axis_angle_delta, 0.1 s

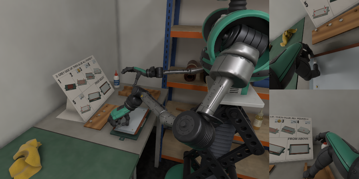R 551 -261 124, 71 40 -58, 71 -41 57, 96, tips 15 -23 117, 21 97 124, 4 111 124, -13 106 120, -28 114 95. L 462 148 31, 1 0 -100, -97 -26 0, 14, tips 18 -27 107, 18 -67 108, 7 -44 69, -10 -42 61, -22 -41 55. Base. Camera 178 829 579, 26 -87 -43, -96 -28 -1

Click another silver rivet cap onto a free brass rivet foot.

right thumb: 0.0 0.0 0.0; index: 0.0 0.0 0.0; middle: 0.0 -0.1 0.0; little: 0.0 0.0 0.0
left position: 1.4 -0.7 1.8; rotation: -0.01 -0.04 -1.00 1.2; gripper: 1.3; thumb: 0.0 0.0 0.0; index: 0.0 -0.1 0.0; middle: 0.0 0.1 0.4; ring: 0.0 0.0 0.2; little: 0.1 0.2 0.3
base: 0.0 0.0 0.0
